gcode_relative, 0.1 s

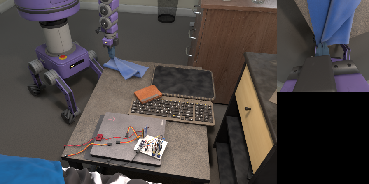R 372 111 452, 0 0 -100, 29 -96 0, 4. Camera 1220 -639 1153, -49 57 -66, 76 65 0

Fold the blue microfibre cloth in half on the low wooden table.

G91 G1 X0.2 Y0.7 Z-2.7 A0.1 B-0.1 C0.1 S0.0
